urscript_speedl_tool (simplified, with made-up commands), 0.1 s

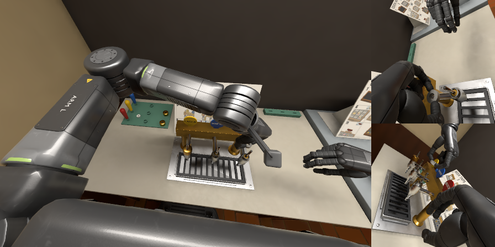R 411 405 129, -36 91 18, -82 -40 41, 26, tips 15 26 124, 24 67 126, 7 68 126, -10 40 66, -21 39 60. L 198 369 190, -1 100 2, -95 0 -32, 9, tips 18 -30 106, 18 -63 108, 6 -44 65, -10 -42 57, -22 -42 52. Base. Head 7 52. Camera 626, 0 80 60, 100 1 0

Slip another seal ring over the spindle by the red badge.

right: speedl(in_tool([0.000, 0.000, 0.000, 0.00, 0.00, 0.00]), a=5)
right: rq_move(185)
right: set_thumb([0.000, 0.000, 0.000])
right: set_index([0.000, 0.000, 0.000])
right: set_middle([0.000, 0.000, 0.000])
right: set_ring([0.000, 0.000, 0.000])
right: set_little([0.000, 0.000, 0.000])
left: speedl(in_tool([0.038, -0.045, 0.052, 0.00, 0.00, 0.00]), a=5)
left: rq_move(255)
left: set_thumb([0.000, 0.000, 0.000])
left: set_index([0.000, 0.000, 0.000])
left: set_middle([0.000, 0.000, 0.000])
left: set_ring([0.000, 0.000, 0.000])
left: set_little([0.000, 0.000, 0.000])
set_base([0.000, 0.000, 0.00])
set_head([0.00, 0.00])
